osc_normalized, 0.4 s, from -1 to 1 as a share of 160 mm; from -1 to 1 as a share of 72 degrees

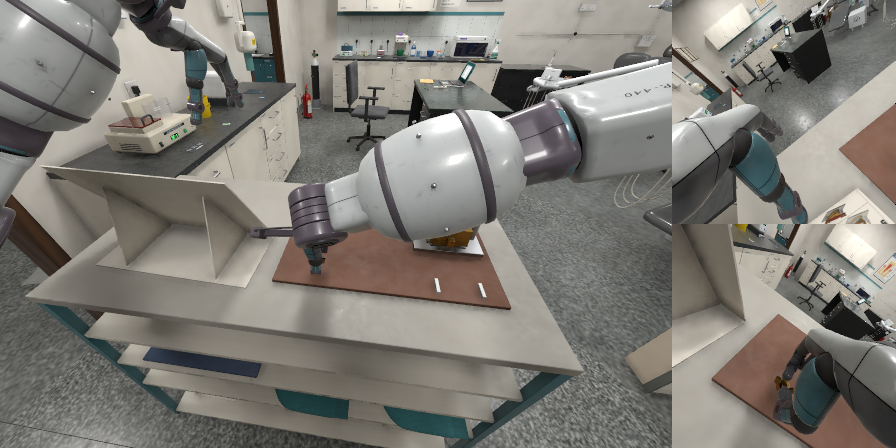R 617 189 53, 0 0 -100, 97 23 0, 5, tips 24 38 133, 27 73 136, 9 55 83. L 737 460 348, 0 0 -100, -100 0 0, 119, tips 21 14 152, 30 -130 154, 6 -130 154. Camera 223 25 508, 75 22 -63, 29 -96 0

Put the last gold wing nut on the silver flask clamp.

[0.300, -0.485, 0.184, 0.000, 0.000, -0.154, 1.00, 0.000, -0.003, 0.006, 0.003, 0.005, 0.001, 0.000, -0.001, 0.008, 0.001, -0.002, 0.000, 0.000, 0.000, 0.000, -1.00, 0.000, 0.000, 0.000, 0.000, 0.000, 0.000, 0.000, 0.000, 0.000]
